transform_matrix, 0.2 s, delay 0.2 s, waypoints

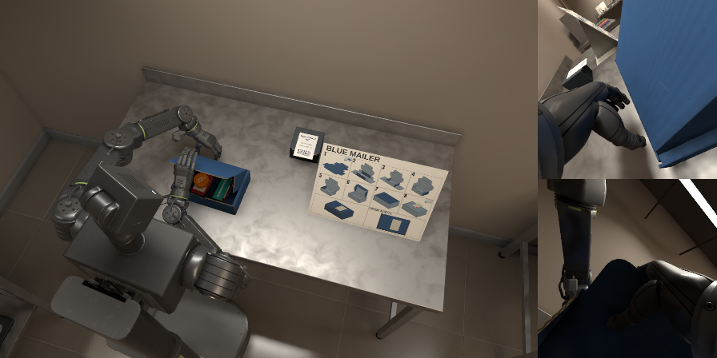R 465 114 223, 96 14 -26, 25 4 97, 66, tips 13 0 105, 18 79 105, 3 78 106, -10 80 102, -24 80 89. L 588 121 62, -17 -2 -99, -11 99 0, 60, tips 13 -3 105, 18 -76 105, 4 -75 106, -10 -76 102, -23 -78 91. Base. Camera -162 -439 1444, 46 19 -87, 37 -93 0
right matrix: -0.142 0.253 0.957 0.465 0.990 0.035 0.137 0.114 0.001 0.967 -0.256 0.223; gripper: 0.066; thumb: 0.013 0.000 0.105; index: 0.018 0.079 0.105; middle: 0.003 0.078 0.106; ring: -0.010 0.080 0.102; little: -0.024 0.080 0.089
left matrix: -0.979 -0.110 -0.170 0.588 -0.109 0.994 -0.018 0.121 0.171 0.001 -0.985 0.062; gripper: 0.060; thumb: 0.013 -0.003 0.105; index: 0.018 -0.076 0.105; middle: 0.004 -0.075 0.106; ring: -0.010 -0.076 0.102; little: -0.023 -0.078 0.091
base: 0.000 0.000 0.000

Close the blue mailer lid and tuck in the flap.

right matrix: -0.148 0.067 0.987 0.449 0.989 0.011 0.147 0.114 -0.001 0.998 -0.068 0.184; middle: 0.003 0.079 0.106; little: -0.024 0.082 0.088
left matrix: -0.979 -0.109 -0.170 0.583 -0.107 0.994 -0.019 0.120 0.171 0.000 -0.985 0.059; gripper: 0.061; middle: 0.004 -0.076 0.106; little: -0.023 -0.077 0.091
base: 0.000 0.001 0.000
